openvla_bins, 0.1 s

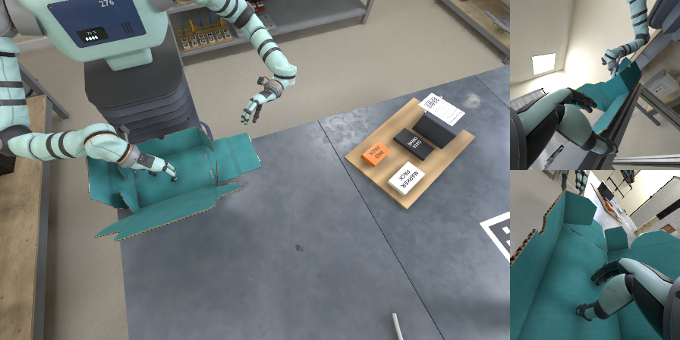R -279 16 802, 2 48 88, 99 14 -10, 47, tips 13 10 105, 18 69 105, 3 70 105. L -18 -168 882, -40 85 34, 42 -17 89, 66, tips 13 0 104, 17 -78 105, 3 -78 105. Base. Camera 1483, -2 -47 -88

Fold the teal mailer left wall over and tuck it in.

128 128 128 128 128 128 152 128 128 128 128 128 128 128 128 128 131 129 136 122 123 127 209 128 128 128 128 128 128 128 128 128 128 128 128
